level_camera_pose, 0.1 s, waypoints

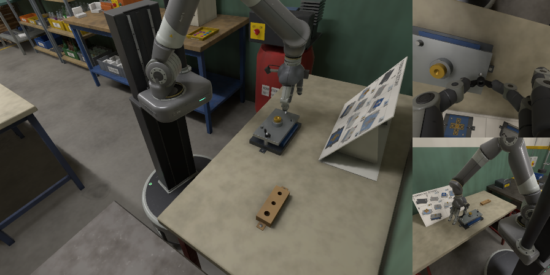R 282 608 872, 1 100 -1, 46 1 89, 36, tips 0 -31 175, 30 102 174, 0 28 178, -30 100 175. Base. Camera 725, -7 66 75, 99 10 0
R571652468501600499546501589036t500500500i500500500m500500500r500500500 B500500500

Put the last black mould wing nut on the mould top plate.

R571654468501600499546501589022t500514496i500506496m500478493r500507495
